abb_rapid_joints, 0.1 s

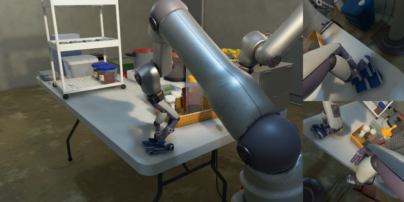R joints -37 37 120 -67 23 73, 448 50 135, -20 -8 -98, 90 39 -21, 44, tips 16 21 137, 25 81 138, 6 81 137, -15 82 134. L joints 6 42 94 1 42 -90, 498 292 33, -3 28 -96, -12 95 28, 0, tips 16 -34 135, 22 -49 136, 5 -50 137, -12 -52 134. Camera -368 519 481, 93 -20 -32, -22 -98 -3
T_ROB_R: MoveAbsJ [-37.2,37.3,120.4,-66.8,22.6,72.7], vmax, fine, tool0;
T_ROB_R: g_MoveTo 43.7;
T_ROB_R: Set_thumb [16.4,21.1,136.7];
T_ROB_R: Set_index [25.2,81.3,138.0];
T_ROB_R: Set_middle [5.5,81.3,137.5];
T_ROB_R: Set_ring [-14.5,81.9,133.9];
T_ROB_L: MoveAbsJ [5.9,41.7,93.7,1.1,42.0,-90.1], vmax, fine, tool0;
T_ROB_L: g_MoveTo 0.0;
T_ROB_L: Set_thumb [16.1,-34.1,135.2];
T_ROB_L: Set_index [22.2,-49.3,136.1];
T_ROB_L: Set_middle [5.5,-49.6,136.8];
T_ROB_L: Set_ring [-11.9,-52.3,133.5];

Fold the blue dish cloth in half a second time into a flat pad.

T_ROB_R: Set_thumb [16.1,20.8,136.5];
T_ROB_R: Set_index [24.7,81.4,137.9];
T_ROB_R: Set_middle [5.5,81.4,137.5];
T_ROB_R: Set_ring [-14.1,81.9,133.8];
T_ROB_L: MoveAbsJ [4.7,40.5,93.4,0.3,43.6,-88.3], vmax, fine, tool0;
T_ROB_L: Set_thumb [18.9,-55.7,128.1];
T_ROB_L: Set_index [21.3,-37.3,130.4];
T_ROB_L: Set_middle [5.5,-44.7,133.4];
T_ROB_L: Set_ring [-12.3,-52.2,133.6];
